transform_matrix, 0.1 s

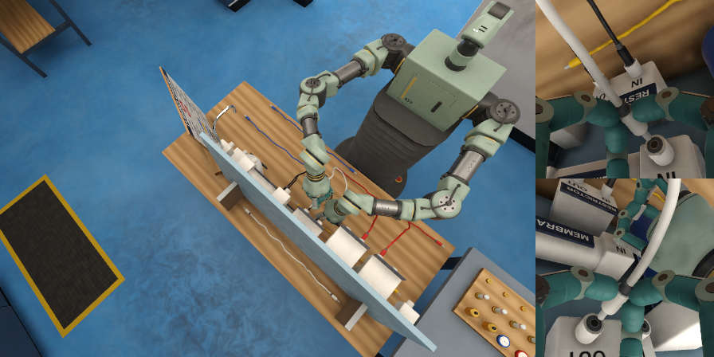R 650 -37 336, 17 34 -93, -3 94 34, 8, tips 0 -14 133, 8 7 132, -5 10 131. L 631 14 180, 17 -17 -97, 2 99 -17, 8, tips 0 14 133, 9 -7 132, -3 -9 131. Base. Camera 913 37 1301, -20 -26 -94, -70 71 -5
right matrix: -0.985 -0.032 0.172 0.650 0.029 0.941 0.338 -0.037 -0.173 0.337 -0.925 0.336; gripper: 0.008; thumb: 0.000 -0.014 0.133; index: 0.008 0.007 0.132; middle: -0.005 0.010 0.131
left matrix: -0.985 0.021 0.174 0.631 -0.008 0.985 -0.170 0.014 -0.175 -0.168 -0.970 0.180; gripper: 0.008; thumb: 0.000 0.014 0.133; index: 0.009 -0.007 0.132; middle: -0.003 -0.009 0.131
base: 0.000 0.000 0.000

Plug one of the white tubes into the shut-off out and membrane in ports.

right matrix: -0.987 -0.027 0.159 0.656 0.028 0.941 0.338 -0.037 -0.159 0.338 -0.928 0.336; gripper: 0.000; thumb: 0.000 -0.002 0.126; index: -0.002 -0.001 0.123; middle: 0.002 -0.001 0.123
left matrix: -0.984 0.017 0.178 0.637 -0.013 0.986 -0.169 0.014 -0.179 -0.168 -0.969 0.180; gripper: 0.000; thumb: 0.000 0.002 0.125; index: -0.001 0.001 0.123; middle: 0.003 0.002 0.123
